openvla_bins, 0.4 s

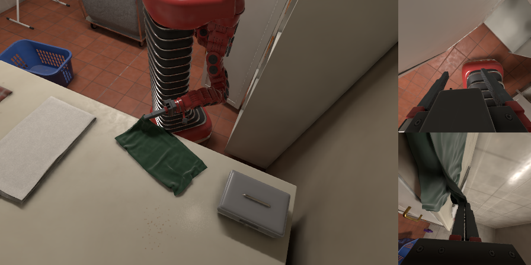R -234 -67 937, -90 37 -24, 12 -31 -94, 2. L 207 -650 1679, -12 52 84, 38 81 -45, 80. Camera 1750, 12 -52 -84

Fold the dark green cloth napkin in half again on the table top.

127 127 129 178 105 139 9 128 128 128 128 128 128 255
